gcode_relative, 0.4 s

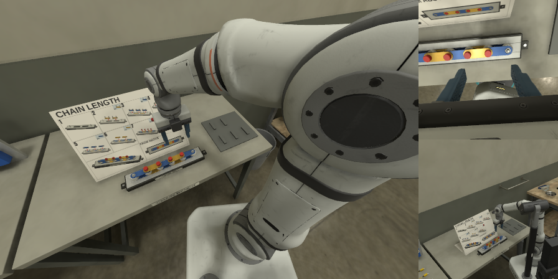R 360 233 1028, 0 0 -100, 38 -92 0, 70. Base. Camera 0 144 1434, 64 -5 -77, -8 -100 0

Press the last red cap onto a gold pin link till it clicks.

G91 G1 X0.3 Y0.0 Z6.3
